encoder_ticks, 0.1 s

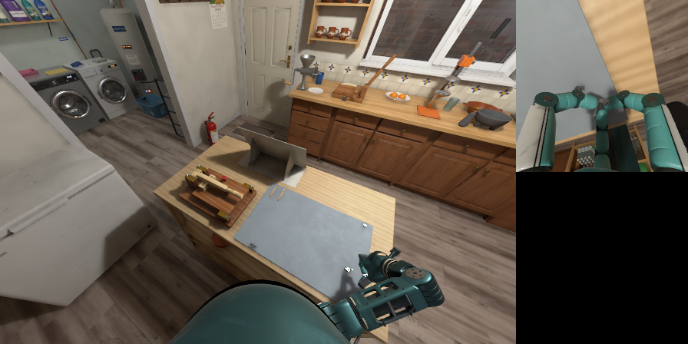R joints 71 23 86 39 -98 112, 287 -393 64, 0 0 -100, -99 -12 0, 9, tips 0 -16 136, 11 6 136, -9 5 136. Torso joints 765. Base. Head 2 46. Camera 110 2 801, 69 2 -72, 3 -100 0
2858,2312,3031,2497,935,3317,9,0,-16,136,11,6,136,-9,5,136,765,0,0,2048,2069,2571

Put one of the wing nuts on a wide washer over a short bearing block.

2857,2312,3032,2496,935,3318,0,0,-12,134,7,2,133,-8,5,135,765,0,0,2062,2069,2571
